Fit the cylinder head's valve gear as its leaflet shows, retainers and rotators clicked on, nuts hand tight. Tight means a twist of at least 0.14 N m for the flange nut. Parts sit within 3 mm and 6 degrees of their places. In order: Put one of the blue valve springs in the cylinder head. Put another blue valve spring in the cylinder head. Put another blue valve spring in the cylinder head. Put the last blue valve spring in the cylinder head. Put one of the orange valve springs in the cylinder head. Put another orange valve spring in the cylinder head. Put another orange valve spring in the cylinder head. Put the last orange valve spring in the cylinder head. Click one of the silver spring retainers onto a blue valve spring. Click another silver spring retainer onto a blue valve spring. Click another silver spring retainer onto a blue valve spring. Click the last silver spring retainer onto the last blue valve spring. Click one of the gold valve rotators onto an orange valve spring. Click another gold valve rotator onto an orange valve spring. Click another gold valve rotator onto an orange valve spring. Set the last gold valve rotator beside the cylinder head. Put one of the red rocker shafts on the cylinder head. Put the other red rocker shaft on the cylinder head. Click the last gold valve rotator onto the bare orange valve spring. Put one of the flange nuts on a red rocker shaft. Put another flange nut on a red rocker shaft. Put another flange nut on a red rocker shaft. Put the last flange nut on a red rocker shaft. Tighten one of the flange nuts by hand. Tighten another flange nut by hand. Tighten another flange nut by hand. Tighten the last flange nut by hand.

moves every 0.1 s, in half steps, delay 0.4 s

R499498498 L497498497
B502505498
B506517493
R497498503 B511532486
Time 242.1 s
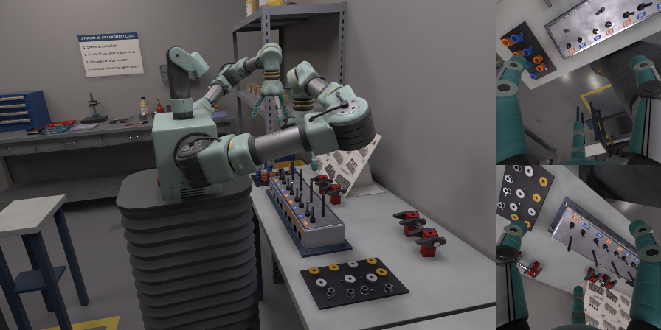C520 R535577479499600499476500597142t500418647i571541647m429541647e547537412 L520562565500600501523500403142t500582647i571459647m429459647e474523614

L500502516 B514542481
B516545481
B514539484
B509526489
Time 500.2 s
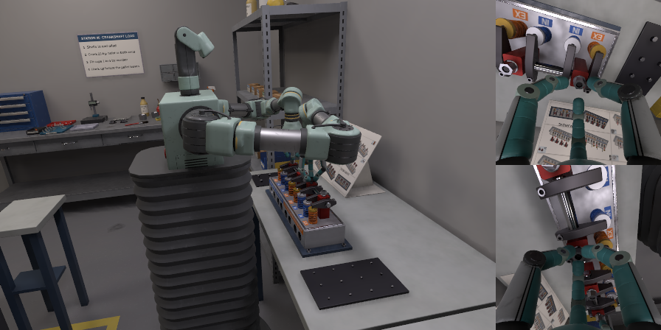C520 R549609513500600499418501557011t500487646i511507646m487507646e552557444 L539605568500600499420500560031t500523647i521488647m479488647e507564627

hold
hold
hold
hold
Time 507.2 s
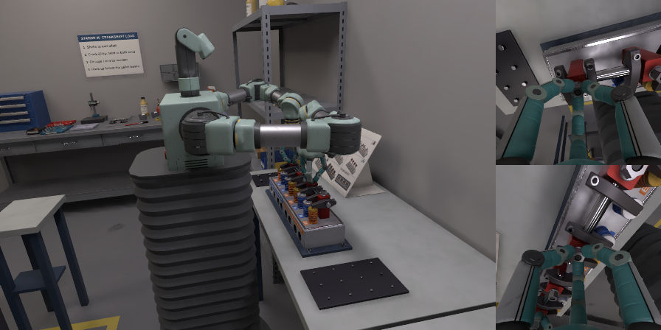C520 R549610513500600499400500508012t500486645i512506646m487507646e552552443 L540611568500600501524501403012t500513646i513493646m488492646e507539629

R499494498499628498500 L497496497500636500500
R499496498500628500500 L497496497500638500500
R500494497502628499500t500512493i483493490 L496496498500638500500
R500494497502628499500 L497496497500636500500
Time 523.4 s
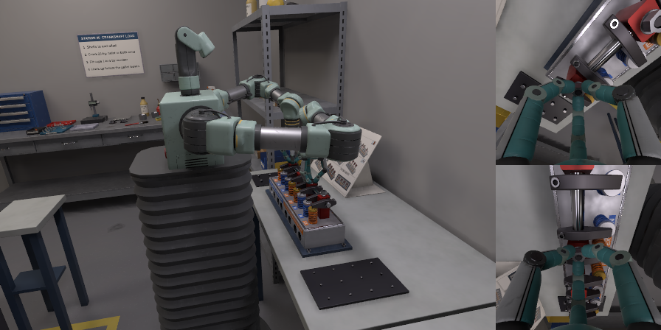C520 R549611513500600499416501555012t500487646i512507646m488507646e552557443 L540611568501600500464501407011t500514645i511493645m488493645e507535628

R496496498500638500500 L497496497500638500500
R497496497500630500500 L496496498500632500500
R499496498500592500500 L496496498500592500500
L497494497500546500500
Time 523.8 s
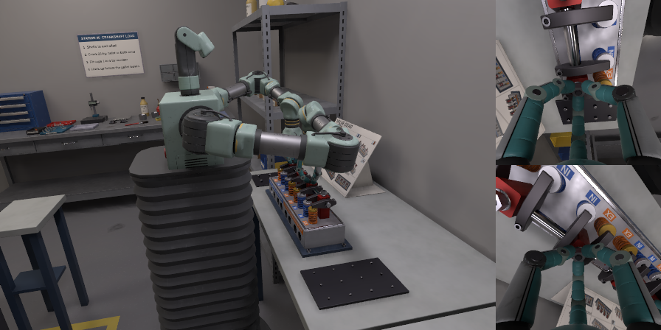C520 R549611514499600499487501599012t500487646i512507646m488507646e551564444 L540611568501600500406501466011t500514645i511493645m488493645e507530627

Rt500511494i486492491m512492493 Lt500491496i490510493m512507493
Rt500509495i488493493m509494495 Lt500493497i493508495m509506495
Rt500510495 Lt500491496i491509494m511506494
R497496497500492500500t500507496i491495495m507495496 L496496498500492500500t500494497i494506496m507504496
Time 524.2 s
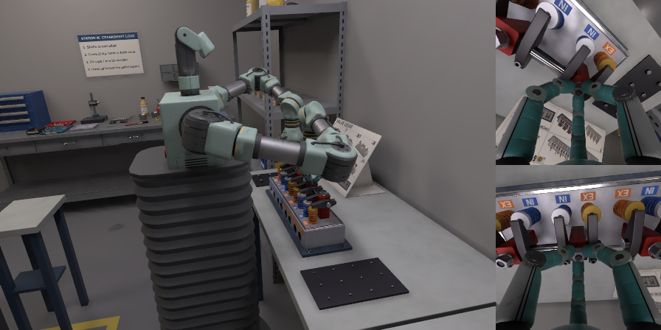C520 R549611514499600500546501589012t500487646i512507646m488507646e550570446 L540611569500600499404501527011t500514645i511493645m488493645e507527626

R497496497500454500500t500503499i497498499m502498499 L496496498500456500500t500498499i498502499m503501499
R497496497500410500500t500499500i501500500m499500500 L496496498500414500500t500501500i501500500m499500500
R497496497502378499500t500498500i502501500m499501500e505470491 L497496497500382500500t500502500i501499500m498500500
R497496497500368500500t500497500i503501500m498502500 L497496497500372500500t500503500i502498500m497500500
R499498498500368500500t500496500i503501500m497503500 L499498498500370500500t500504500i503497500m497499500
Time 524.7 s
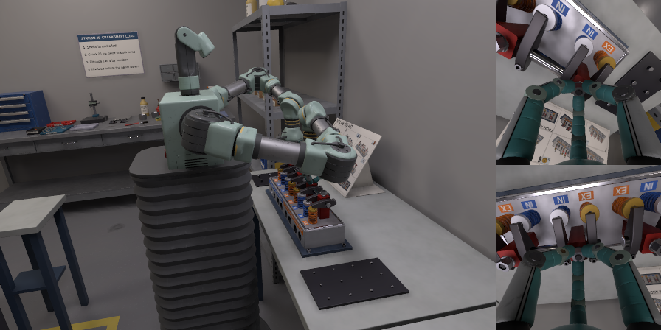C520 R549611514499600500544501590013t500486646i512507646m487507646e550569446 L540611569500600499403501525012t500515646i512493645m487493645e507528626

R499498498500368500500t500493500i506503500m494505500 L499498498500370500500t500505500i505496500m495498500
R497498497500368500500i505503500 L499500498500370500500t500504500
R497496497500366500500i503502500m497502500 L499498498500372500500t500503501i504498501
R497496497500366500500 L496498498500372500500m499499501
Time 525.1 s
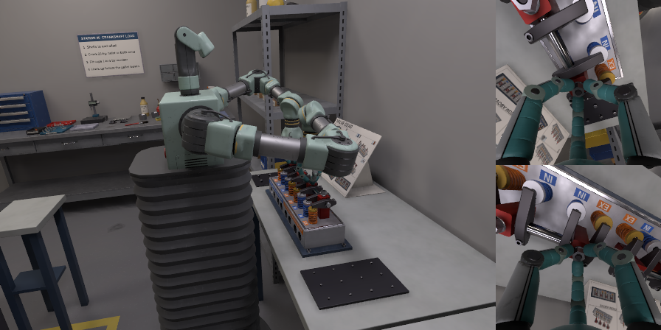C520 R549610514500600499473501596019t500483646i515509646m484508646e551562444 L540611568501600499410501457019t500518646i515492646m484491646e507532628

R497498500500366500500 L499496498500372500500
R497498500500368500500 L497498497500370500500
R497498500500368500500 L499498498500370500500
R497496500500368500500 L497498500500370500500
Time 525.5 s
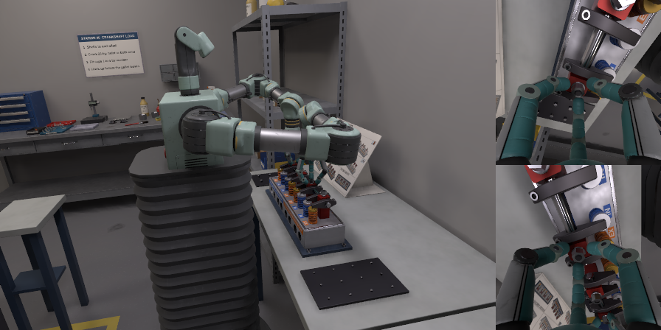C520 R549610513500600499411501546031t500477647i520511646m479512646e552554443 L540611568501600500468500405029t500523646i519489646m480489646e507536629

R497496497500366500500 L497498500500372500500
R497498497500366500500 L496498498500372500500
R497498497500366500500 L496498498500372500500
R499498498500368500500 L497496497500370500500
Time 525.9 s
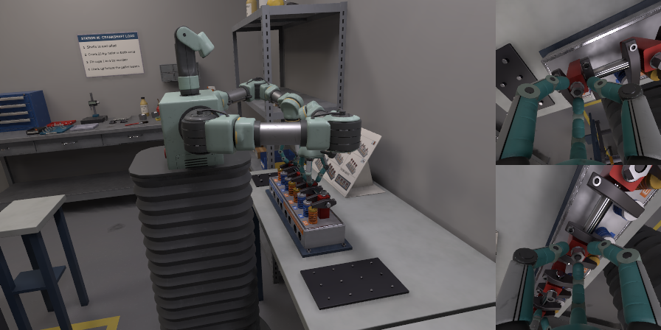C520 R549611513501600499406501466031t500476647i520511646m479512646e552547444 L540611568500600500546500411030t500523647i520489647m480488647e506541630

R497496500500368500500 L497496497501370502500
R497496500500366500500e498476504 L497496497501370502500
R497496500500366500500 L499498498500372500500
R499498498500366500500 L499498498502372499500
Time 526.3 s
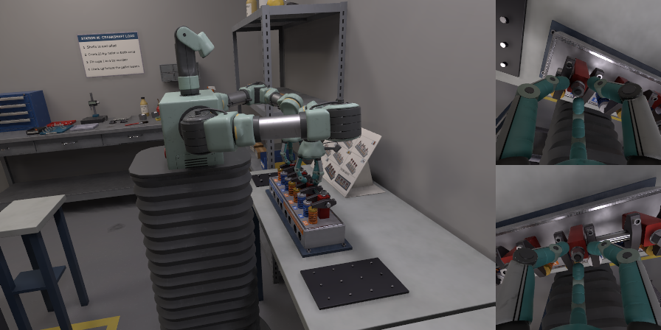C520 R549611513501600500462500407031t500476647i520511646m479512646e552540444 L540611569500600500596500471030t500523647i520489647m480488647e506547630

R497498497500368500500 L497498500502372499500
R497498497500366500500 L496498498500372500500
R497498497500366500500 L496498498500372500500
R497498500498366501500 L497498497500370500500
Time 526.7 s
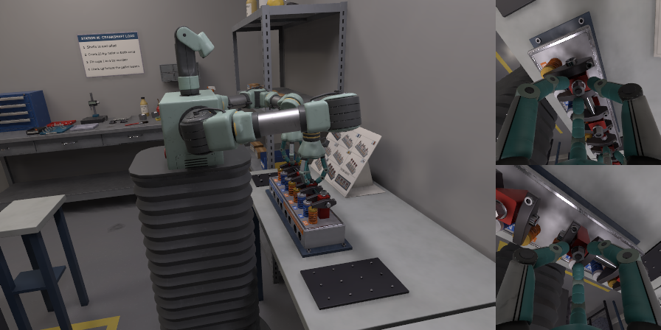C520 R549610513501600501542500409031t500476647i520511646m479512646e552535445 L540611569499600500587501549030t500523647i520489647m480488647e506552630

R497496500500374500500 L499496498500378500500
R499496498500414500500 L499496498500416500500
R497496497500458500500 L499496498500458500500
R497498497
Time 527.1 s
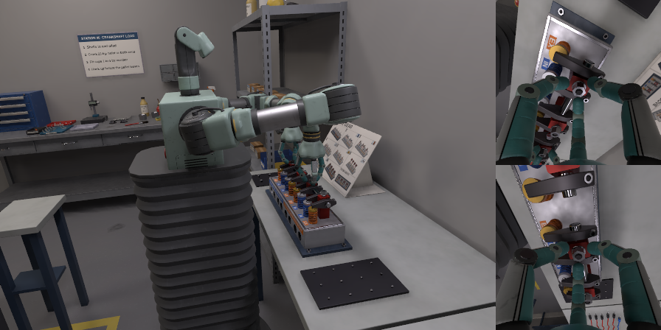C520 R549611513500600501595500470031t500476647i520511646m479512646e551530446 L540611569499600500526500597030t500523647i520489647m480488647e506559630

R499498498500498500500
R499498498
hold
Rt500504500i497498500m503498500 Lt500495500i496502500m504502500
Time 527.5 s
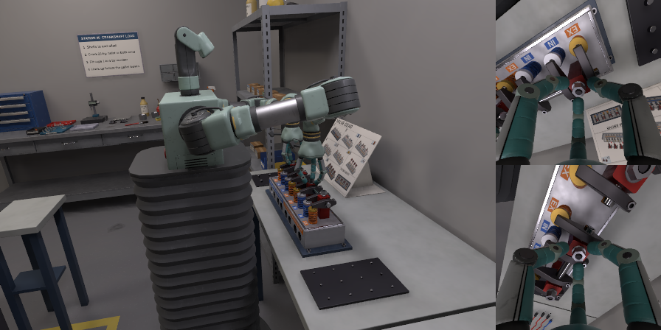C520 R549610513500600500598500518031t500476647i520511646m479512646e550528447 L540611569500600499478501598030t500523647i520489647m480488647e506561629

R497498500500502500500t500512500i490494500m510495500 L497498497500502500500t500488500i490506500m511506500
R497498500500512500500t500512500m510495500 L497498497500512500500t500498499i497501499m503502499
R499498498500550500500t500502499i498499499m502499499 L497498497500548500500t500493497i491505496m510506496
R499498498500592500500t500505497i492496496m506496497 L499498498500588500500t500488494i486508492m514508492
R500498497500622500500t500510494i487493492m512492493 L499498498500618500500t500489495i488507494m513507493
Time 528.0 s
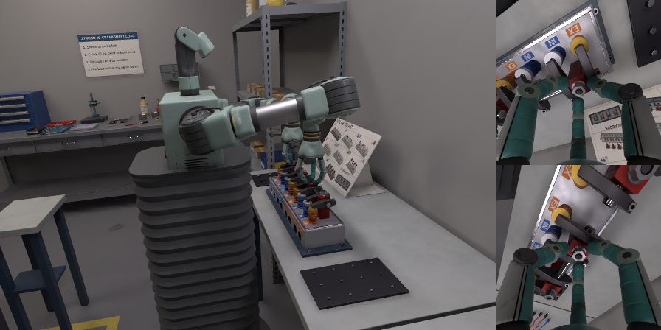C520 R549610513500600500598500519027t500479647i519510647m481511646e550528447 L540611569500600499478500598026t500520647i518489647m482489647e506561629

R497498497500630500500t500514493i483491490m515490491 L499496498500626500500i490506495
R497496497502632499500t500514493i482491489m516490490 L499496498500628500500t500489495i488507493m513508492
R497496497502634499500i483491490 L497496497500628500500t500488494i486508492m515509491
R497496497500634500500 L497496497500630500500t500487493i484509490m516510489
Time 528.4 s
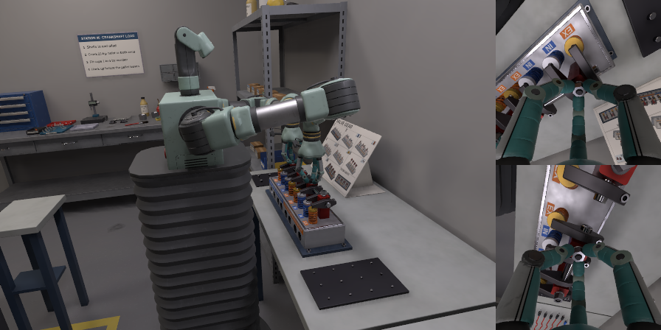C520 R549611514499600500599501483014t500485646i513507646m487508646e551530447 L540611569499600500512501599012t500515646i511493645m488493646e506558629

R497496497500634500500e505538496 L497496497500630500500
R497496497500632500500 L500496497500628500500m516510490
R497494497500632500500 L500496497499628498500
R497496497500632500500 L499496496499628498500
